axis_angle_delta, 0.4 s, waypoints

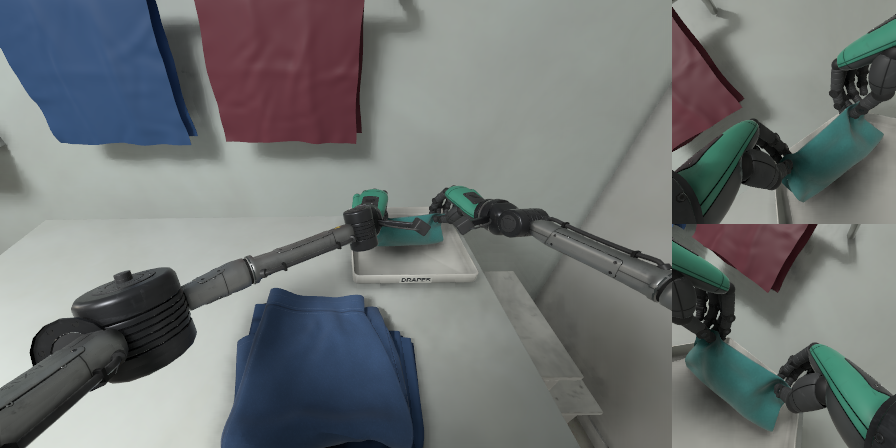R 739 -176 107, 44 28 -85, 81 30 51, 0, tips 17 43 123, 22 59 125, 4 58 125, -12 51 120, -28 54 109. L 716 -37 106, 49 -14 -86, -86 4 -50, 0, tips 16 -44 122, 21 -57 126, 4 -53 124, -12 -49 121, -27 -51 109. Base. Head 6 31. Camera 135 9 532, 79 8 -61, 10 -100 -1

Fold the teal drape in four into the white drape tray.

right position: -2.3 -0.1 -2.1; rotation: -0.20 0.98 0.07 5.9; thumb: 0.1 2.2 -1.1; index: -0.1 -1.5 -0.7; middle: 0.0 -0.8 -0.4; ring: 0.0 0.0 0.0
left position: -2.4 -0.2 -2.1; rotation: -0.19 0.97 0.13 5.8; thumb: 0.2 -2.1 -1.1; index: -0.1 1.8 -0.7; middle: 0.1 0.6 -0.3; ring: 0.0 0.0 0.0; little: 0.0 0.0 0.0
base: 0.0 0.0 0.0
